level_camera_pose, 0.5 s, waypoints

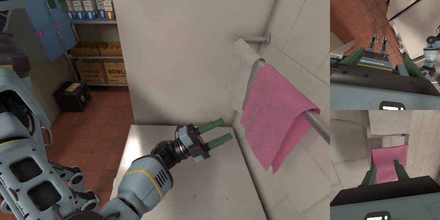R 169 351 329, 85 -53 7, -53 -82 23, 49. L -337 71 598, 1 100 -1, 68 -1 -73, 110. Camera 633, -1 64 77, 100 1 0
R542588332585447507447418523049 L416518400501600499568499427110

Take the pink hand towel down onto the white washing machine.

R542593321582443497443418502049
